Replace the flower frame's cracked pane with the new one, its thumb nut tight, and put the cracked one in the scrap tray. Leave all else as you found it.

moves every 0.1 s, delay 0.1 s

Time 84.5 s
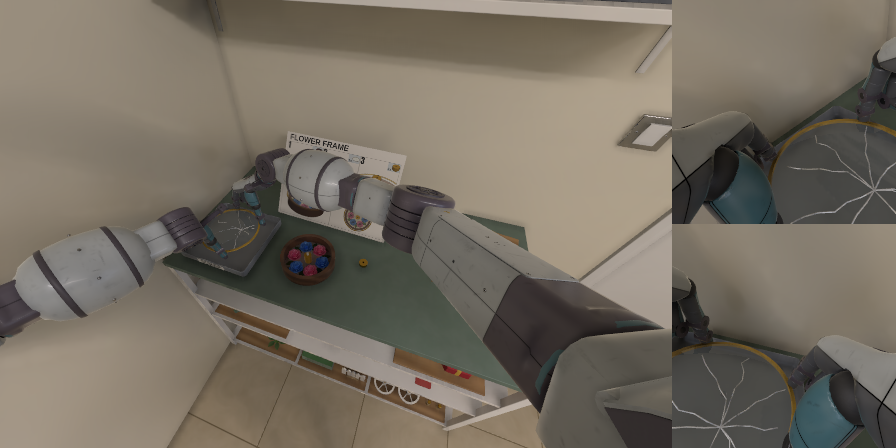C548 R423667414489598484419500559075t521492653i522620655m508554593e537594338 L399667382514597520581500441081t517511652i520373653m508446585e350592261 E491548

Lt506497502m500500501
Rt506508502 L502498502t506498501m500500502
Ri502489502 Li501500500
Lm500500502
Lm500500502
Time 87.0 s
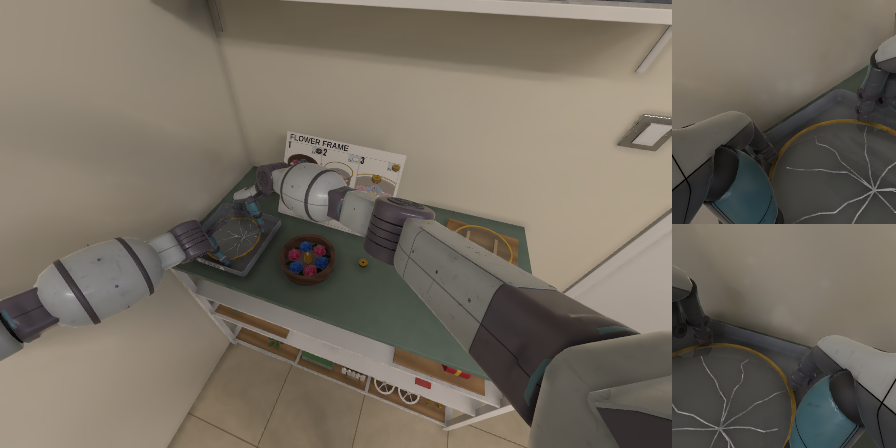C548 R421678415488598485418499558077t521489652i521618656m508554593e529598335 L398678383514597520582500442082t516512652i520374654m508445580e352596261 E491548

Lm500501504
Lt506497502m500501505
Lm500500504
Lm500500504
Li502500500
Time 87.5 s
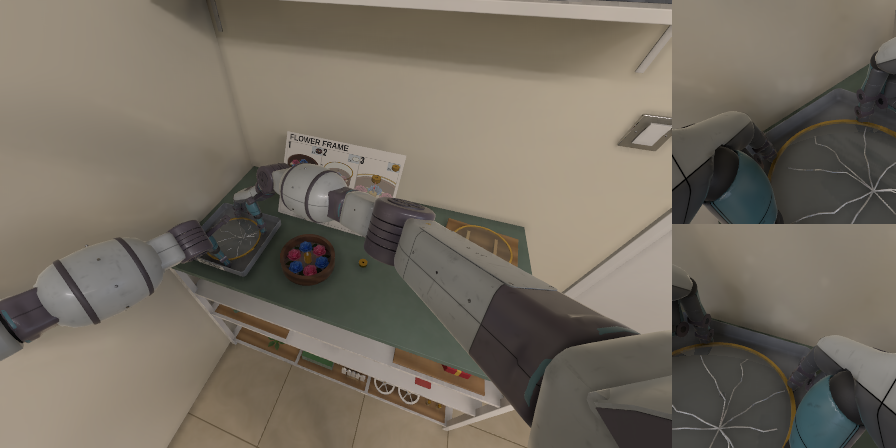C548 R421678415488598485418499558077t521489652i522618656m508554593e529598334 L398678383514597520582500442082t516512652i520373653m508446586e352596261 E491548

Lt507497501m500500502
R498500497 L501501502t506497501m500500502
R498501497t505506501
R498502498 L501502502
R498503498 L501503502
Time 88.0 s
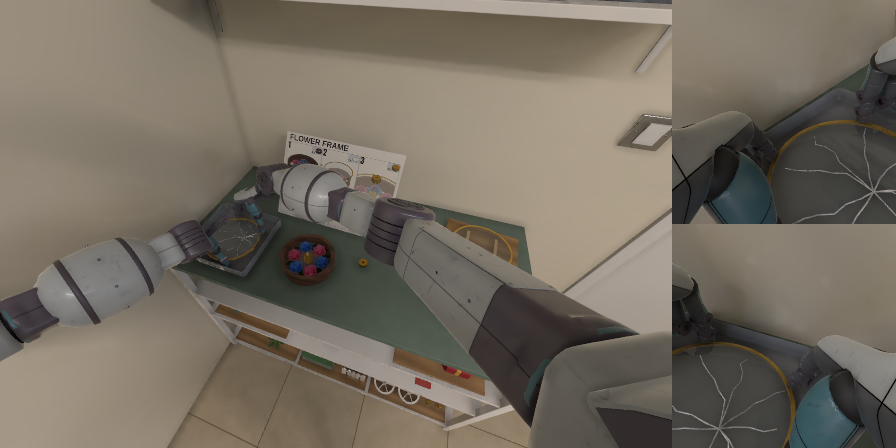C548 R421679415488598485418499558077t521489652i522617656m508554593e529599334 L398678383514597520582500442084t516513651i521373653m508446590e352596261 E491548

L501504502
R498502498
R497501498 Lm500500501
hold
hold
